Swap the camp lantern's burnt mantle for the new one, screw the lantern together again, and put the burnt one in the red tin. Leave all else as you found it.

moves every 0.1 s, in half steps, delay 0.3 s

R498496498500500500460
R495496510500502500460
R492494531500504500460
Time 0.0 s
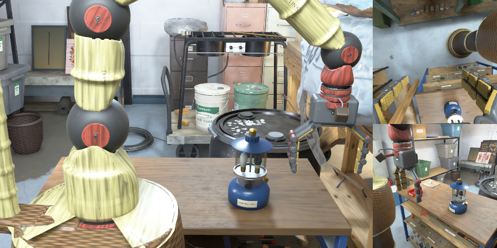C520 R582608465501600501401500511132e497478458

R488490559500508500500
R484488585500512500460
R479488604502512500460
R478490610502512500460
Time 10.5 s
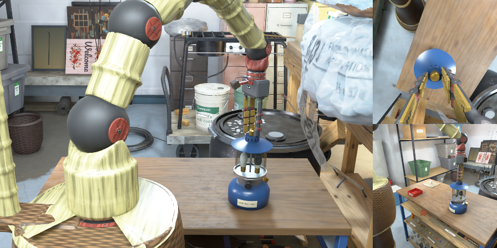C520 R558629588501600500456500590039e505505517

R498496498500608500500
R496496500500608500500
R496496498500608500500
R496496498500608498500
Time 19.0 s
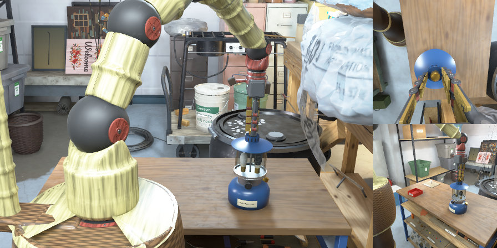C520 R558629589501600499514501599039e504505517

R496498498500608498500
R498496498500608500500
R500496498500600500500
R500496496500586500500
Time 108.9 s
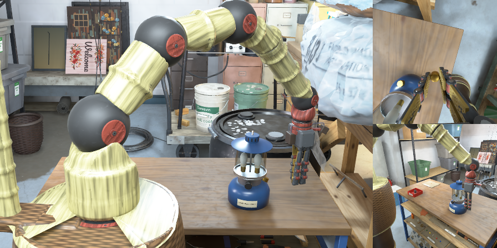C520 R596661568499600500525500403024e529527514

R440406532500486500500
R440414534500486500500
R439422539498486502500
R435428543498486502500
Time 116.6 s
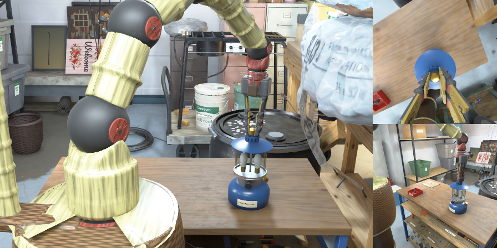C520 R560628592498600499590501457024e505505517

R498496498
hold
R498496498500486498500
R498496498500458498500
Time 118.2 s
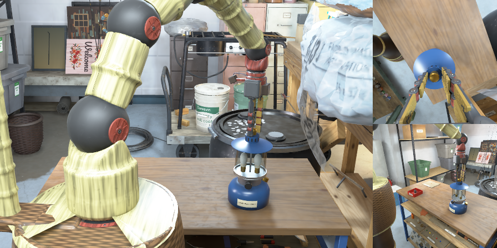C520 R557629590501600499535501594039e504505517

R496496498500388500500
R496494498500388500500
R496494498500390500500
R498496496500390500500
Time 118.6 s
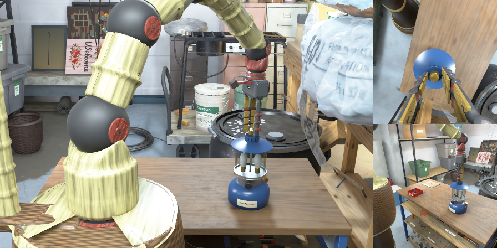C520 R558629588502600500457501590039e504505517

R498496496500390500500
R498496496500390500500
R498496498500390500500
R498496496500388500500
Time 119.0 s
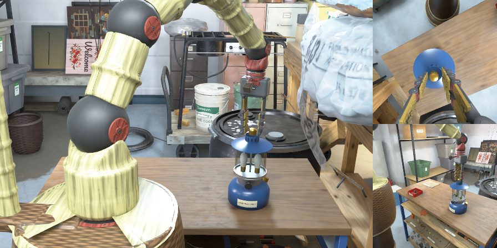C520 R559629588501600501405500532039e504505517

R496496496500398500500
R496496496502412500500
R496496498502440500500
R498496498500472500500
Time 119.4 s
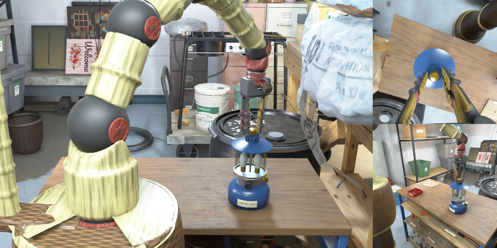C520 R561629588500600501411500454039e504505517

hold
R498496498
R498496498500500500477
hold
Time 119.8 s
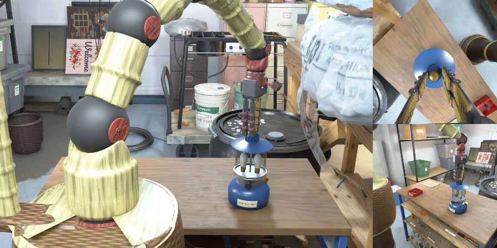C520 R561629588499600501440500420039e504505517

hold
hold
hold
hold
hold
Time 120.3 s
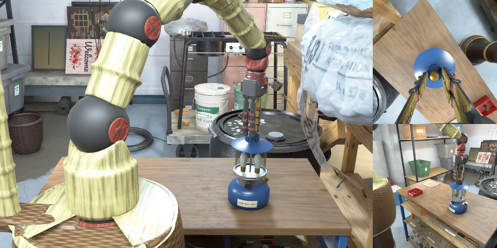C520 R561629589499600501440500420039e504505517

hold
hold
hold
R496496496500516498500
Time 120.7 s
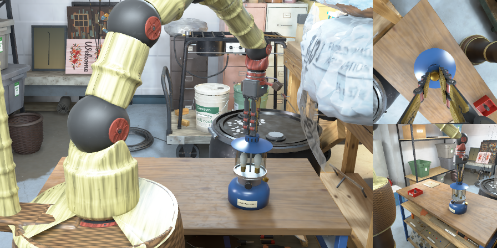C520 R561629589499600501440500420024e504505517

R496496496500542498500
R496496496500572500500
R496496496502596500500
R496496496502608500500
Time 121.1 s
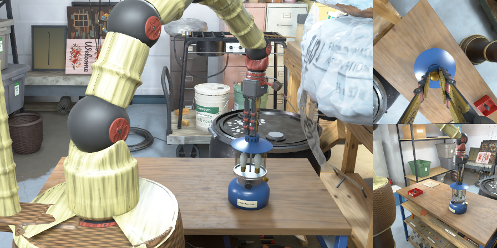C520 R561629589499600501440500420024e504505517

R496496494500612500500
R496496494500612500500
R494496494500612500500
R494496494500612500500
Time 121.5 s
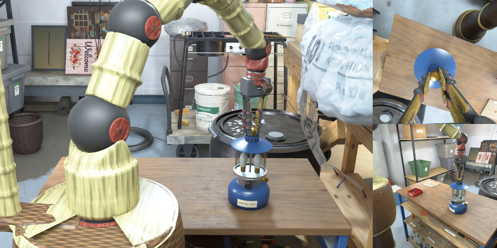C520 R561629588500600501407500464024e504505517

R494496494500612500500
R496496496500612500500
R496496496500612500500
R496496496500612502500
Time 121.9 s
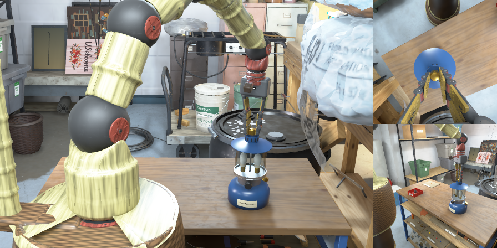C520 R559629587501600501414501550024e504505517

R496496496500612500500
R494496496498614500500
R494496496498614500500
R494498498500612500500
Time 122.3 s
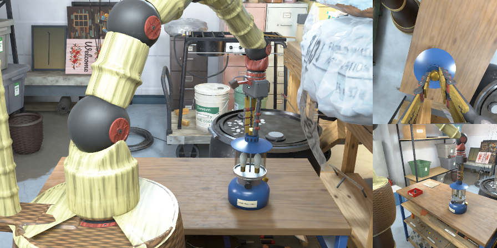C520 R558629588502600500476500597024e504505517

R494498498500612502500
R494498500500612502500
R494498500500612500500
R494498500500612500500
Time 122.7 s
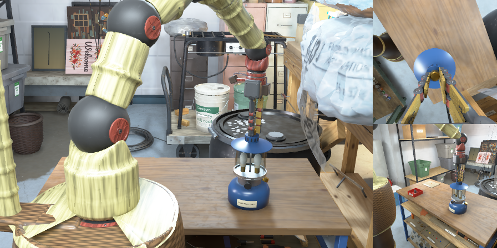C520 R558629589501600499553500585024e504505517

R496500500500612502500
R496500500500604502500
R496498500500590500500
R496498502500562500500
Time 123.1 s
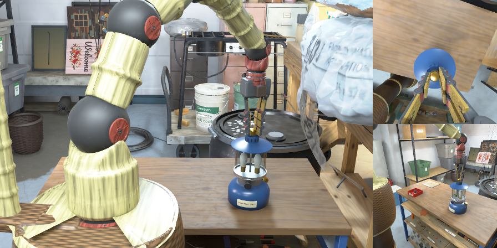C520 R558629590501600499595500531024e504505517

R496498500500530500500
hold
hold
R496498500500500500515
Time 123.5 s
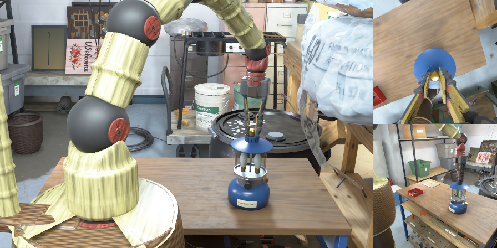C520 R560629591499600499592500460024e504505517

hold
hold
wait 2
R498496498
hold
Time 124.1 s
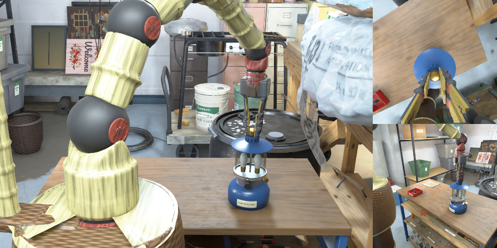C520 R560629591499600498590500457025e504505517

hold
R498496496502496500500
R498496498502472500500
R496496500500442500500
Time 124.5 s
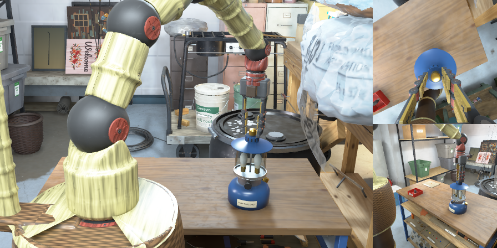C520 R559629591499600498590500457039e504505517

R496494500500416500500
R498494498500398500500
R500494496500390500500
R498496496500390500500
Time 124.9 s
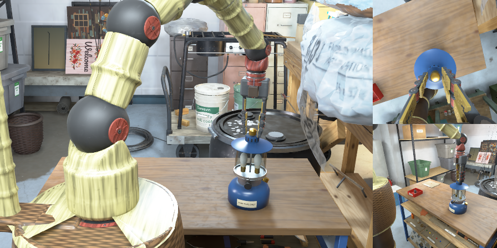C520 R559629591499600499597500476039e504505517

R498496496500390500500
R496496498500390500500
R496496498500390500500
R498496498500390500500
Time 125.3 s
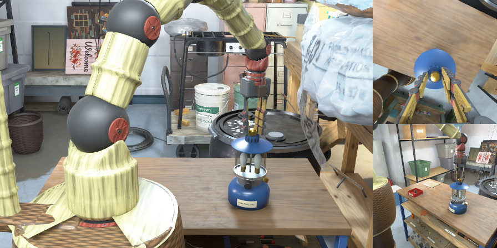C520 R558629591500600499591500541039e504505517

R498496496500388500500
R498494496500388500500
R498496496500390500500
R498496498500390500500
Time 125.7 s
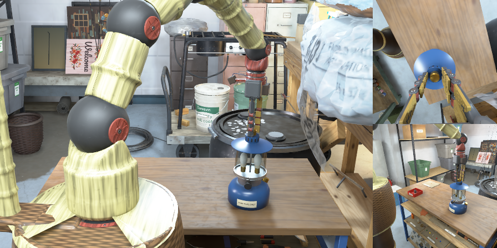C520 R557629589501600499526501597039e504505517

R498496498500390500500
R498496498500390500500
R498496498500390500500
R498496498500388500500
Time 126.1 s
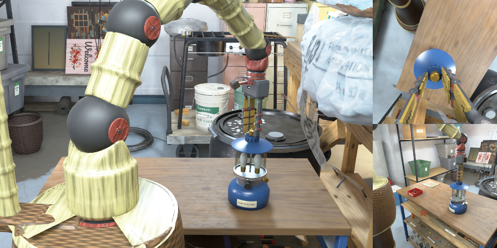C520 R558629587501600500448501586039e504505517

R496496498500388500500
R496498498502390500500
R496498498502390500500
R496496498500392500500
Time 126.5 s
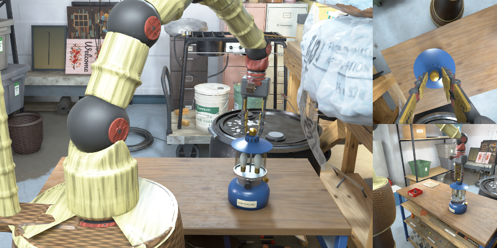C520 R560629587501600501403500522039e504505517

R496496498500404498500
R496496498500424500500
R496496498500456500500
hold
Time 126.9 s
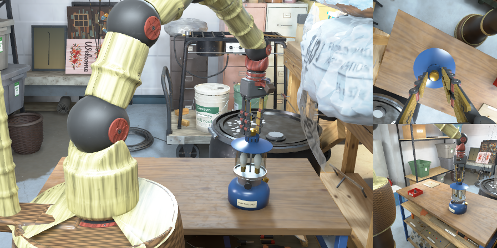C520 R560629588499600501416500446039e504505517

hold
R498496496500500500477
hold
hold
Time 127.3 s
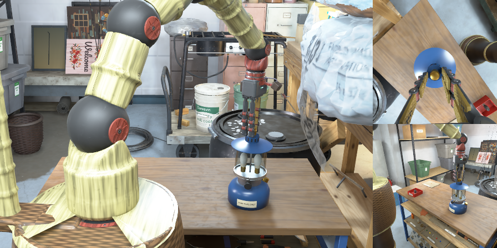C520 R561629589499600501441500420039e504505517

hold
hold
hold
hold
hold
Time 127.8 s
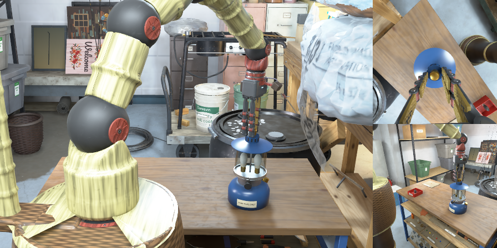C520 R561629589499600501441500420037e504505517

hold
hold
R498496496500506500500
R498496496500530500500
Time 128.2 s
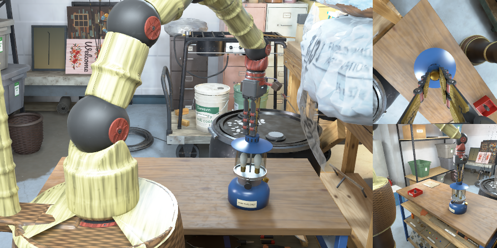C520 R561629589499600501441500420024e504505517

R498496498500558500500
R498496496500584500500
R498496496500602500500
R496496496500610500500
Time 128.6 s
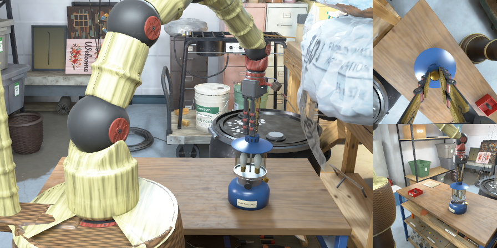C520 R561629589499600501434500425024e504505517

R496496494500612500500
R494496494500610500500
R494496494500610502500
R494496496500612502500
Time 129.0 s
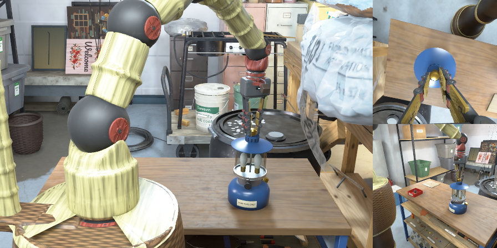C520 R560629588501600502401501483024e504505517

R494496496500612502500
R494498496500612502500
R494498496500612502500
R494498498500612502500
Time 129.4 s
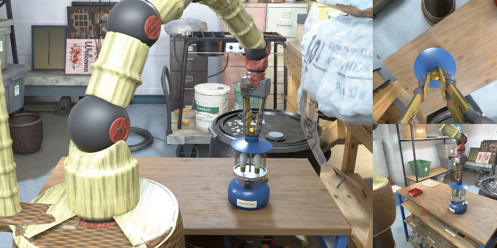C520 R559629587502600501419501559024e504505517

R494498498500610502500
R494498498502610502500
R494500498502612500500
R494500500502612500500
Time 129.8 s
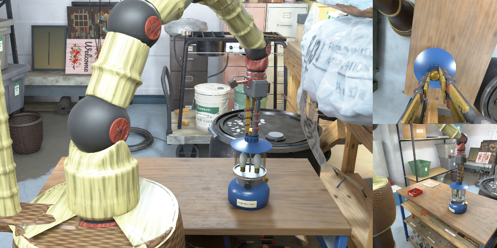C520 R558629588502600499487501599024e504505517

R494500500502612500500
R494500500502612500500
R494500500502610500500
R494500502500610500500
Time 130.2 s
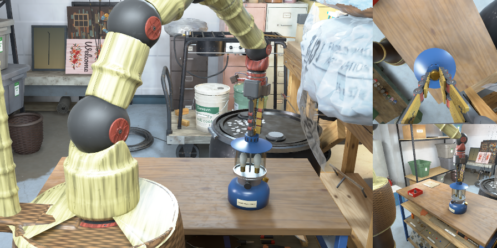C520 R558629589501600498553501585024e504505517

R496500502500608500500
R496500502500596500500
R496500500502578498500
R498500500502546498500
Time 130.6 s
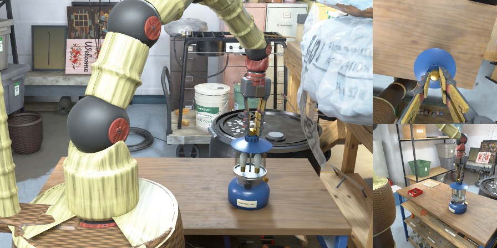C520 R558629590500600498598501521024e504505517

R498500502
hold
hold
hold
